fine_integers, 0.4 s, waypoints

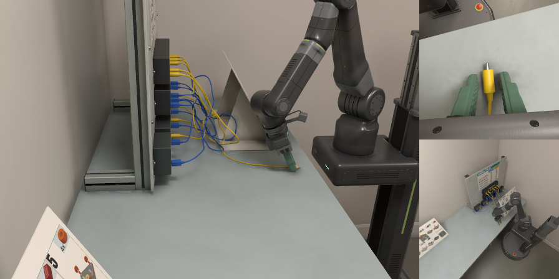R 339 178 16, -43 7 -90, 17 99 0, 26. Base. Camera 714 1318 613, -9 -91 -40, -100 9 2
33874,17812,1590,-2309,-26835,-526,2648,0,0,0

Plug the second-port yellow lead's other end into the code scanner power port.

33885,17816,1618,-2314,-26813,-493,48,25,5,-1
